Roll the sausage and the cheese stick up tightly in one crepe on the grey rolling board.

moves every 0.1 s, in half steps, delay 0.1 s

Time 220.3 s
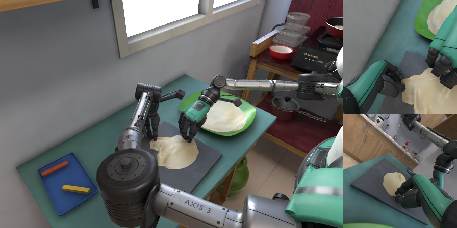C540 R519643387475593473438463431000t515540624i521553626m504552625r487547621l472549609e627605413 L486642389509595471529470409013t515467624i521439625m504439625r487439622l472437610e486577297

hold
Lt500502500i500498500m500498500r500498500l500498500
L499496501
L497490505t500502500i500498500m500498500r500498500l500498500
L495480507
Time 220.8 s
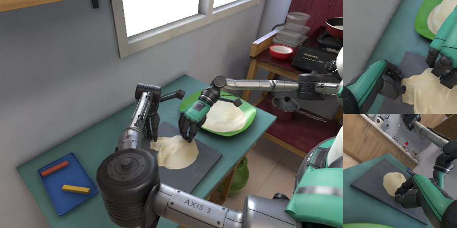C540 R519643387475593473438463431000t515540624i521553626m504552625r487547621l472549609e627605413 L486642389509595471529470409022t515472624i521435625m504434625r487434622l472432610e486577297

L494472502t500502500l500498500
L493466498500504500500i500499500r500499500e496480496
L492462497503510500500
L489466491507518499500
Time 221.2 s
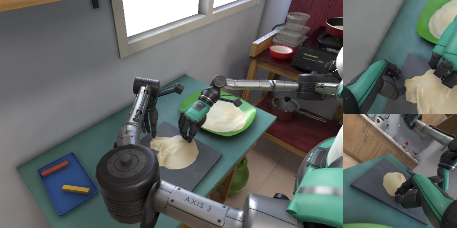C540 R519643387475593473438463431000t515540624i521553626m504552625r487547621l472549609e627605413 L485638390509595471529469409025t515473624i521433625m504433625r487433622l472430610e486574298

L488472487509524498500
L486476481508528501500
L484478476508528501500
L485480474510528499500
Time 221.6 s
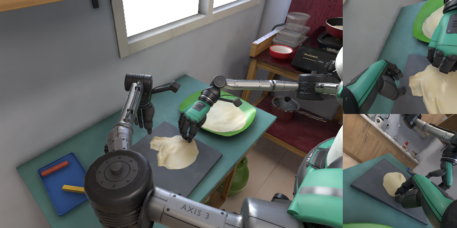C540 R519643387475593473438463431000t515540624i521553626m504552625r487547621l472549609e627605413 L482630387505597475512475404026t515474624i521433625m504433625r487432622l472430610e484573292

L482484471510528499500
L479486468509528498500
L477488465507528499500
L474490462508528501500e493500458
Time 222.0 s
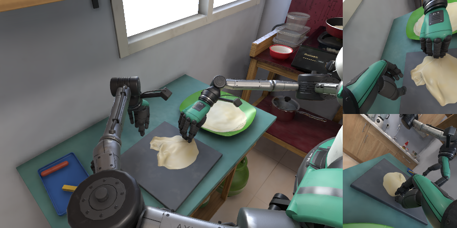C540 R519643387475593473438463431000t515540624i521553626m504552625r487547621l472549609e627605413 L478627382501598481494481402026t515474624i521433625m504433625r487432622l472430610e481574284

L473490457510528499500
L473492454509526498500
L476496457507522499500
L479498465504516499500
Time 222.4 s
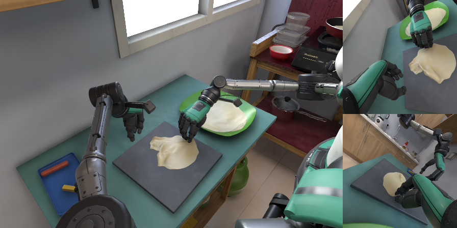C540 R519643387475593473438463431000t515540624i521553626m504552625r487547621l472549609e627605413 L472625373498599489471489405026t515474624i521433625m504433625r487432622l472430610e480575274

L485498474503512500500
L492498485
L499500496500502500500
hold
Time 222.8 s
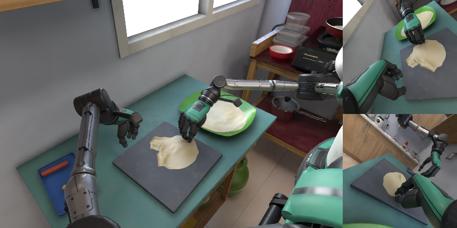C540 R519643387475593473438463431000t515540624i521553626m504552625r487547621l472549609e627605413 L468625367497600492463492408026t515474624i521433625m504433625r487432622l472430610e479576269

hold
L508500503497500500500
L518502508496502501500i500499500l500501500
L529506514494502502500i500501500
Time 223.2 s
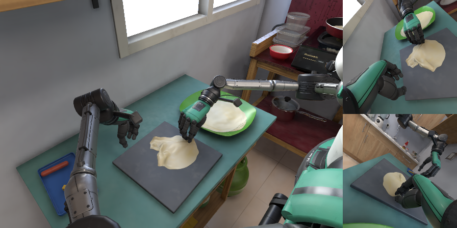C540 R519643387475593473438463431000t515540624i521553626m504552625r487547621l472549609e627605413 L469625367497600492462491408026t515474624i521433625m504433625r487432622l472430610e480576270

L536510516494502502500i500499500r500501500
L539514519493502504500t501495499i500502500m500501500
L540518521493502504500t500499500i500501500
L536520519490502504500t501497500e504494529
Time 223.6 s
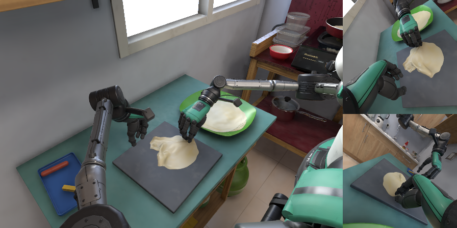C540 R519643387475593473438463431000t515540624i521553626m504552625r487547621l472549609e627605413 L476627371494599487461486409025t515473624i521433625m504433625r487433622l472431610e480576274

L533524516490502504500t500501500i500501500r500501500l500501500
L527524516491502505500t500498500i500502500m500501500
L523528514493502504500t500501500i500501500m500500501
L519528512
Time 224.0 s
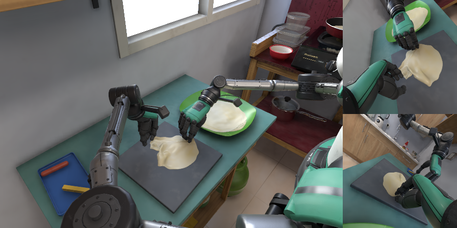C540 R519643387475593473438463431000t515540624i521553626m504552625r487547621l472549609e627605413 L483632374491598480460478411022t515471624i521435625m504434625r487434622l472431610e481576280

L515528508i500499500
L510524505500500500500m500500499
L505520503
L501516501
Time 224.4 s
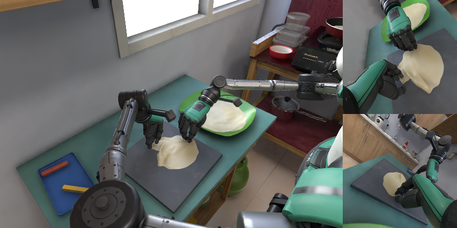C540 R519643387475593473438463431000t515540624i521553626m504552625r487547621l472549609e627605413 L486638376490597478460476412023t515472624i521434625m504434626r487434622l472432610e482578283

L501516499
L500516497
L500514497
L499508499
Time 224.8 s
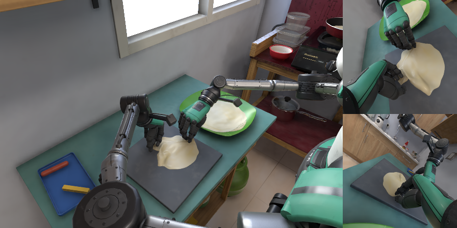C540 R519643387475593473438463431000t515540624i521553626m504552625r487547621l472549609e627605413 L486641376490597478460476412023t515472624i521434625m504434625r487434622l472432610e482580284

L499506499
hold
hold
Li500499501
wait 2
L496504498
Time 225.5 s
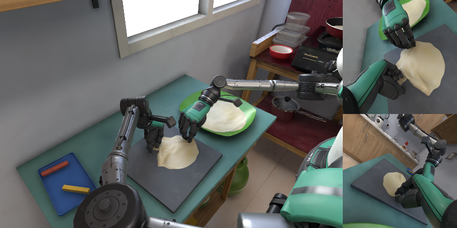C540 R519643387475593473438463431000t515540624i521553626m504552625r487547621l472549609e627605413 L486643376490597479460476411022t515472624i521436625m504434625r487434622l472432610e482580283

L492504497i500498500
L489504497
L489502497i500497501
L490502498
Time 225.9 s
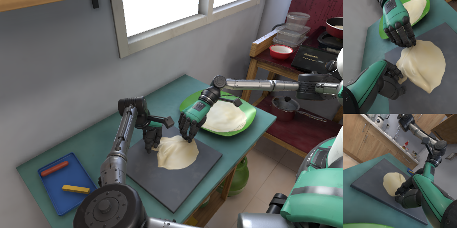C540 R519643387475593473438463431000t515540624i521553626m504552625r487547621l472549609e627605413 L485643376490597479460476411022t515472624i521436625m504434625r487434622l472432610e482581283

L490502498i500497501
L492504497
L490504495
L490504495i500497500
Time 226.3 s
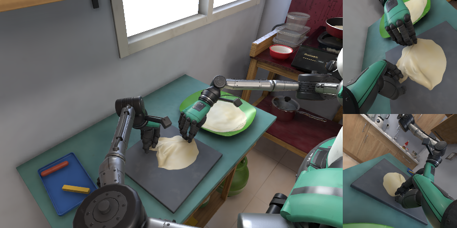C540 R519643387475593473438463431000t515540624i521553626m504552625r487547621l472549609e627605413 L483642375490597479460477411022t515472624i521435625m504434625r487434622l472432610e482581283

R500500500 L489504497
L489504497
L490504495
L490504495i500498501
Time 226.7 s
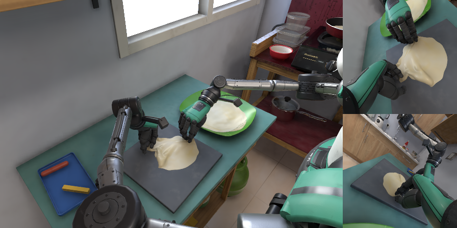C540 R519643387475593473438463431000t515540624i521553626m504552625r487547621l472549609e627605413 L481643375490597479460477411023t515472624i521434625m504434625r487434622l472432610e482581283

L490504495
L490504495
L489506494
L492506497
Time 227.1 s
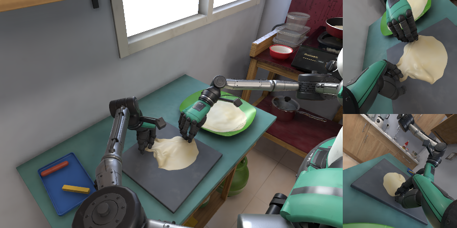C540 R519643387475593473438463431000t515540624i521553626m504552625r487547621l472549609e627605413 L479642374490597479460477411023t515472624i521433626m504434625r487434622l472432610e482581282

hold
Li499499501
hold
L497504497
L497498497i500498500e497490500
L497490497
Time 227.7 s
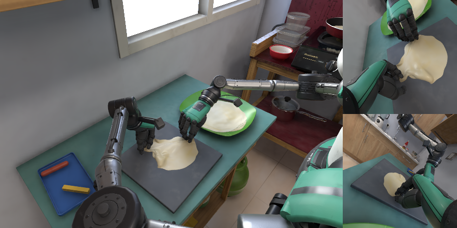C540 R519643387475593473438463431000t515540624i521553626m504552626r487547621l472549609e627605413 L479642374490597479460477411022t515472624i520435626m504434625r487434622l472432610e482581282

L497482500
L497478500501502501500t500503501i500498500m500498501r500497500l500498500
L500482494505506503500i500499499
L504488486508508503500t500503500i500498499m500497500r500497500l500497500
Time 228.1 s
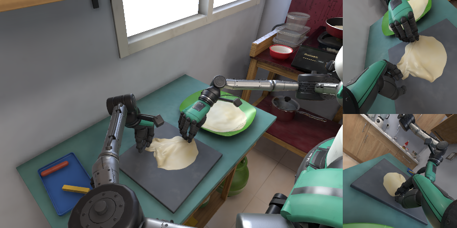C540 R519643387475593473438463431000t515540624i521553626m504552625r487547621l472549609e627605413 L478639374490597479460476412025t515473624i521432626m504434625r487433622l472431610e481579282

L505494479511508503500t500502500m500497500r500498500l500497500
L506496473511510503500m500498500
L507496469510510505500t500503500i500497501m500497500r500497500l500497500
L507496469510510505500
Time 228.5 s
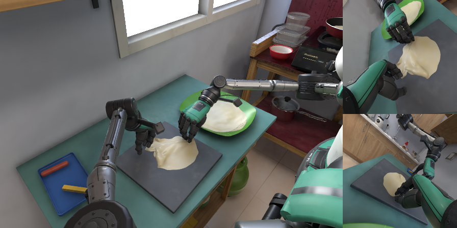C540 R519643387475593473438463431000t515540624i521553626m504552625r487547621l472549609e627605413 L479638370486598487454482413030t515476625i521430625m504430625r487430622l472428610e480579274

L507498472510510505500t500504500i500496500m500496500r500496500l500496500
L507500478510510505500t500502500i500499500m500499500r500499500l500499500
L508504485508508503500t500503500i500497500m500497500r500497500l500497500
L508508491m500498500r500498500
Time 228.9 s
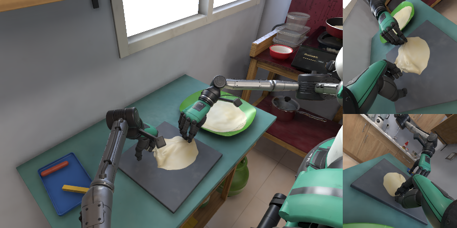C540 R519643387475593473438463431000t515540624i521553626m504552625r487547621l472549609e627605413 L480637365481598496449486415038t515479625i521427625m504427625r487426622l472424610e480579265

L506512495501502499500
L506516498
L506516500
L504514502
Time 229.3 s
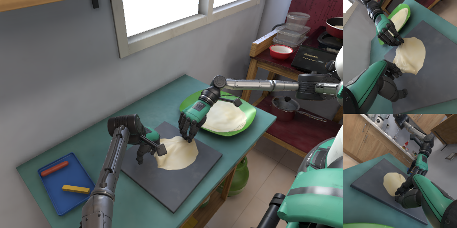C540 R519643387475593473438463431000t515540624i521553626m504552625r487547621l472549609e627605413 L481640363481598498447488416041t515481625i521425626m504425626r487424622l472422610e480580263

L501510501
L501508501
L501506501
L500504500
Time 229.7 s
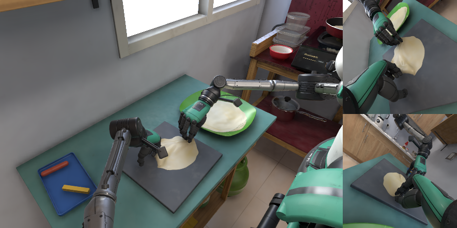C540 R519643387475593473438463431000t515540624i521553626m504552625r487547621l472549609e627605413 L482642364481598498447488416041t515481625i521425626m504425626r487424622l472422610e480581263

hold
hold
Li501500500
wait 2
L497502497
L493502495
L489502494
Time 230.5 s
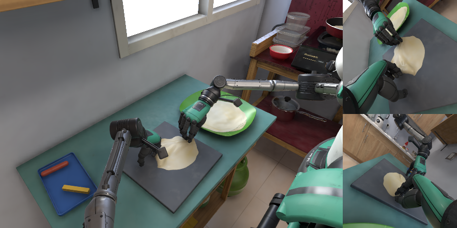C540 R519643387475593473438463431000t515540624i521553626m504552625r487547621l472549609e627605413 L482642364481598498447488416041t515481625i521425625m504425626r487424622l472422610e480582263

L489502494
L490502495
L490502495i499500500
L492502494
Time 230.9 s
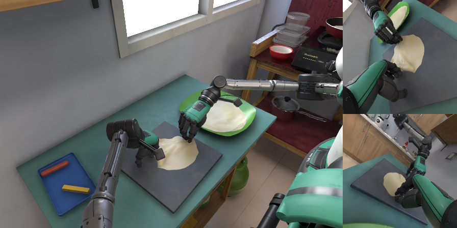C540 R519643387475593473438463431000t515540624i521553626m504552625r487547621l472549609e627605413 L480642363481598498447488416041t515481625i522425625m504425626r487424622l472422610e480582263

L492502494
L490502495
L490502495
L490502495
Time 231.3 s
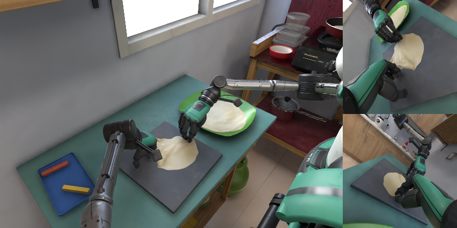C540 R519643387475593473438463431000t515540624i521553626m504552625r487547621l472549609e627605413 L478643362481598498447488416042t515481625i521425625m504425626r487424622l472422610e480582262

L489502494
L489502494
L490502495i501501500
L492502497e500492497
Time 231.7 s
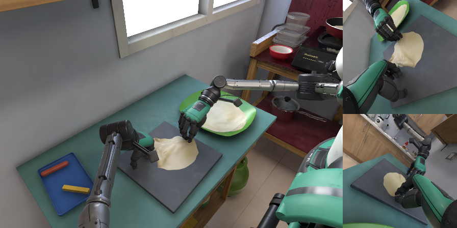C540 R519643387475593473438463431000t515540624i521553626m504552625r487547621l472549609e627605413 L477643361481598498447488416042t515481625i521425625m504425626r487424622l472422610e480582261

L492502494
L492502494
L492502494
hold
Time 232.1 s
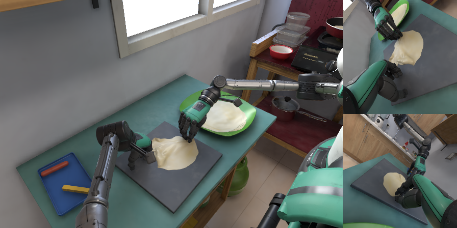C540 R519643387475593473438463431000t515540624i521553626m504552625r487547621l472549609e627605413 L475642360481598498447488416041t515481625i522425625m504425626r487424622l472422610e480581261

hold
Li499500500
hold
L500500500t500503500i499498500m500498500r500498500l500498500
L499492501i500496500m500497500r500497500l500497500
L500482503m500498500r500498500l500498500
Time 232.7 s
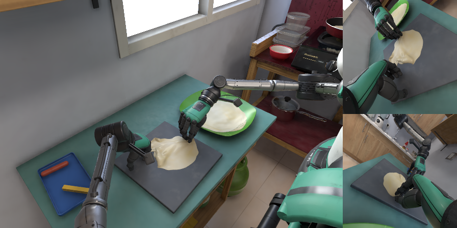C540 R519643387475593473438463431000t515540624i521553626m504552625r487547621l472549609e627605413 L474643360481598498447488416042t515482625i521425625m504424626r487424622l472422610e480581260

L502474506501496501500t501506500i500493500m500494500r500494500l500494500
L504476504501490499500t501502500i500498500m500498500r500498500l500498500
L505484506503478497500t500506500i500495500m500494500r500494500l500494499
L508490506504468496500t500502500i500499500m500498500r500498500l500499499
